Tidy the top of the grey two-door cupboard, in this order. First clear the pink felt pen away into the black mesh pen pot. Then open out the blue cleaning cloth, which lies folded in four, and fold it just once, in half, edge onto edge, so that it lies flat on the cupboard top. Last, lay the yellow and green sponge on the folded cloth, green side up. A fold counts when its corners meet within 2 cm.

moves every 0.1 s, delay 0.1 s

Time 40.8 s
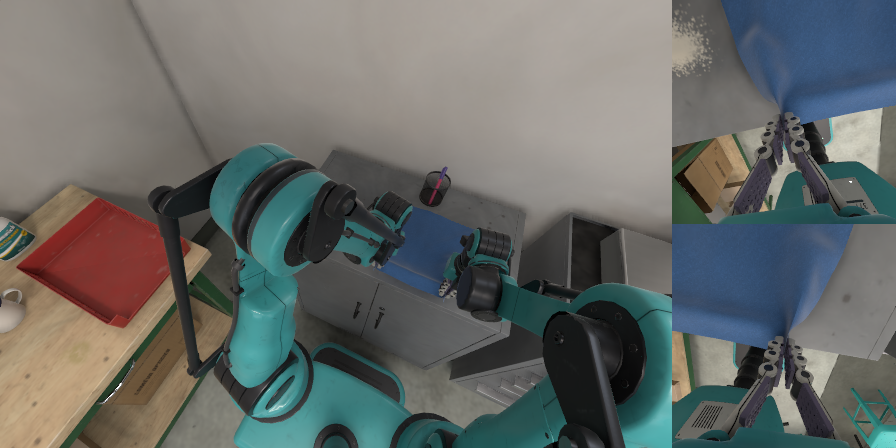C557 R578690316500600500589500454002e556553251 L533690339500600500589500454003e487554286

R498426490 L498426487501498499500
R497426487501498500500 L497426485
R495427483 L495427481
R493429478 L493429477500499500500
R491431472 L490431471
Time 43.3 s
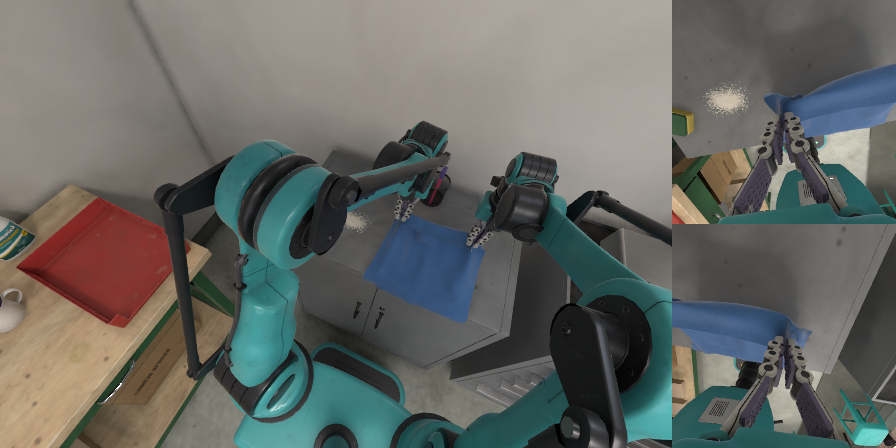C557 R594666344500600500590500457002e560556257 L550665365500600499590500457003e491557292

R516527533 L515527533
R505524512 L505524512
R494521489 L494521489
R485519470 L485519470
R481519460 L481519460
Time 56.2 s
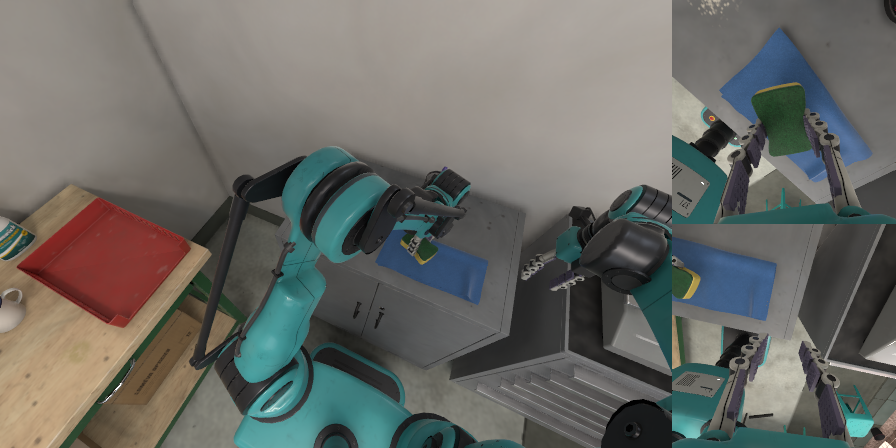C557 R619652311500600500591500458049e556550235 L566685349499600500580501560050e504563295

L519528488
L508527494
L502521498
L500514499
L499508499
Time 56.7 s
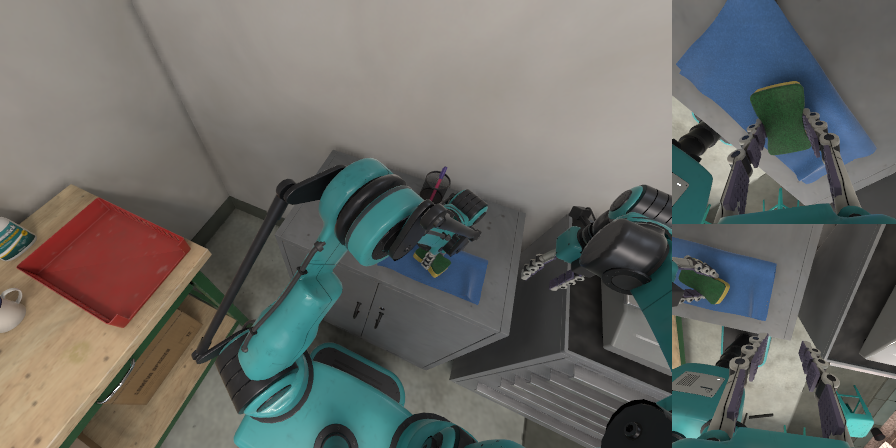C557 R619652311500600500591500458049e556550235 L576695344500600500580500560050e512569297

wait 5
L498499500
hold
hold
L498499500500500500540
hold
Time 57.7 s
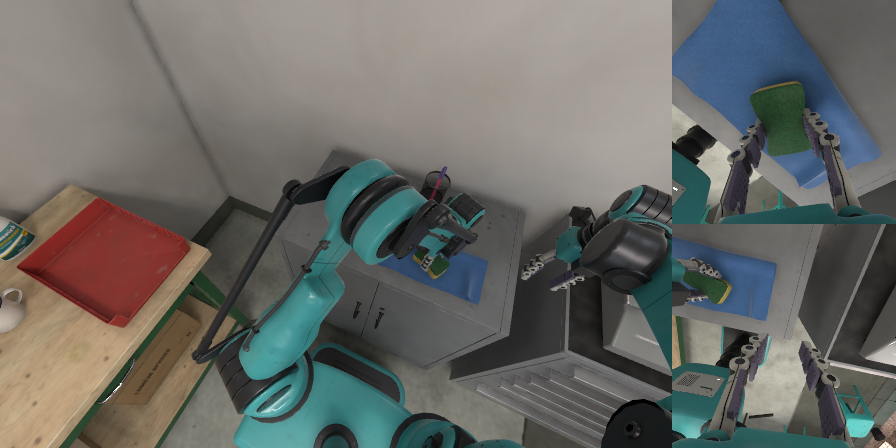C557 R619652311500600500591500458049e556550235 L576698344500600500580500560050e513570298

hold
hold
hold
hold
L499488500
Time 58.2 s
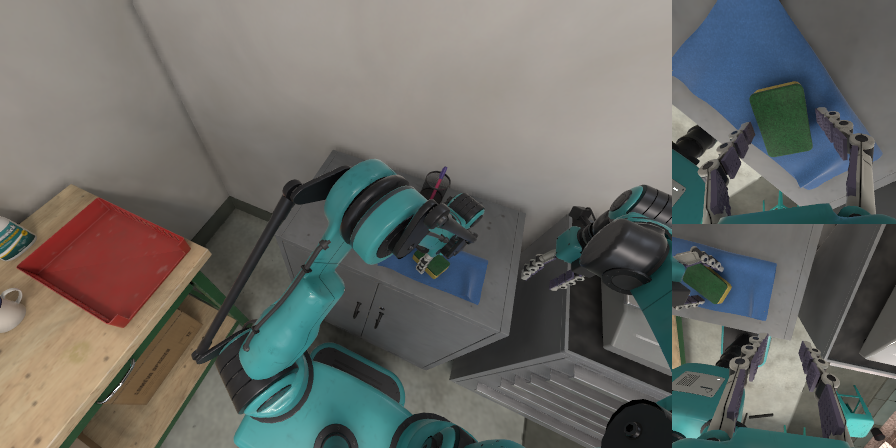C557 R619652311500600500591500458049e556550235 L575698344500600500580500560090e513570298

L499469500
L496453499
L493444499
L486443499
L479445500
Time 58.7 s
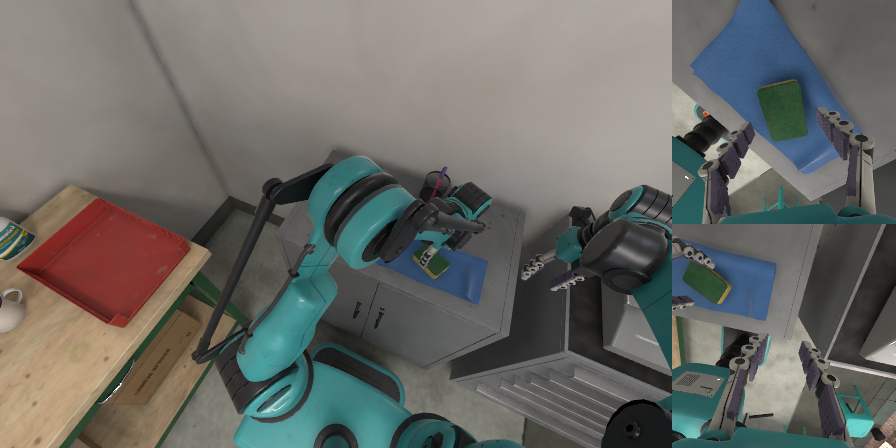C557 R618652311500600500591501458049e556550235 L575686344500600500580500560090e508565294

L471448500
L465451500
L461453499
L458454499
L457454500
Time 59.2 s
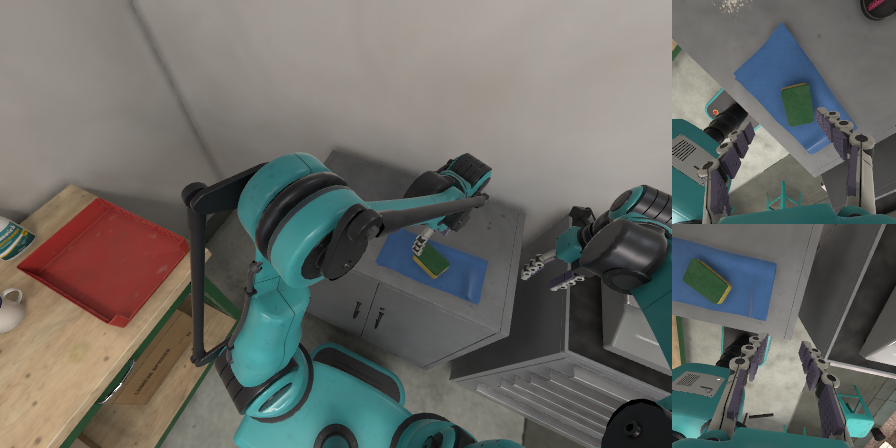C557 R619653311499600500591501458049e556550235 L566668344500600500580500560090e493555285

L456454500
L456455500
L456455499
R499498499 L464462499
L476475499
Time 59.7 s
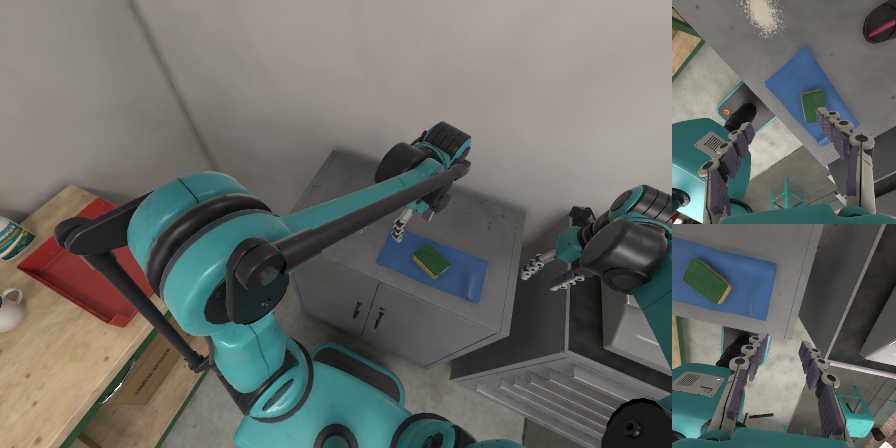C557 R619652311499600500591501458049e556550235 L548648344500600500580500560090e477550274

hold
hold
hold
hold
hold
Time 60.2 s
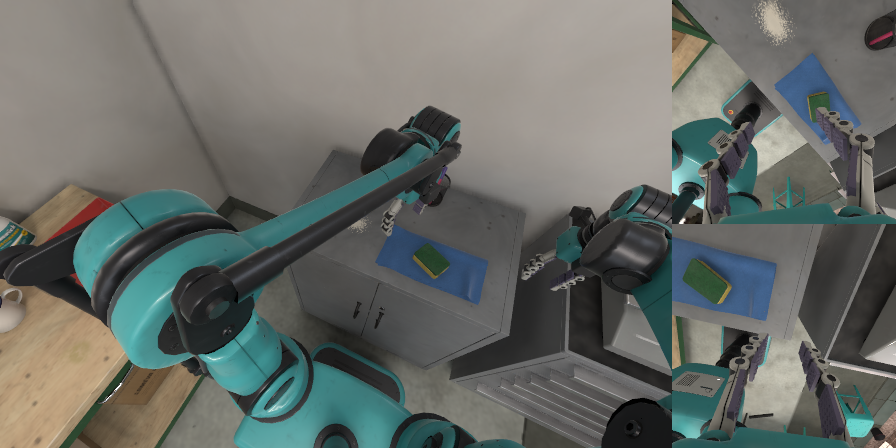C557 R619652311500600500591500458049e556550235 L542643344500600500580500560090e473550270

hold
hold
hold
hold
hold
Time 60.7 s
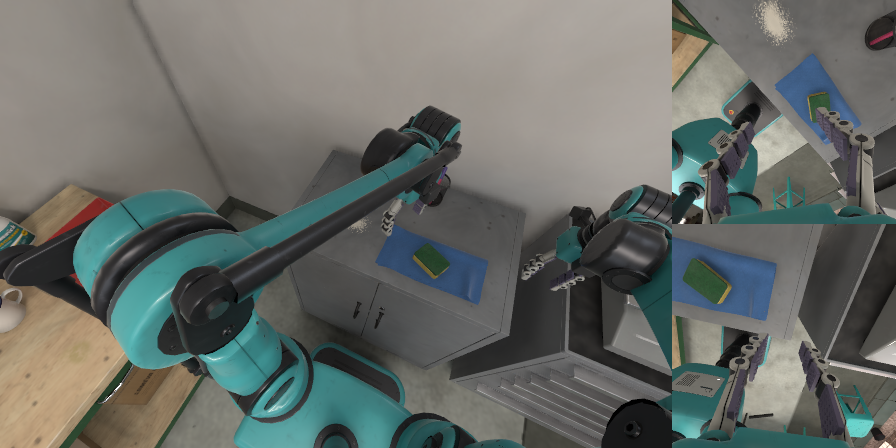C557 R619652311500600500591500458049e556550235 L542642344500600500580500560090e473550270

hold
hold
hold
hold
hold
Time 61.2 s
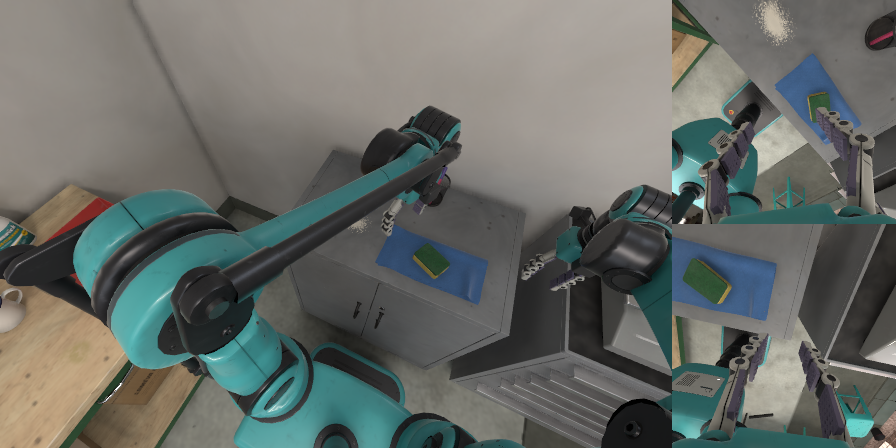C557 R619652311500600500591500458049e556550235 L542642344500600500580500560090e473550270

done
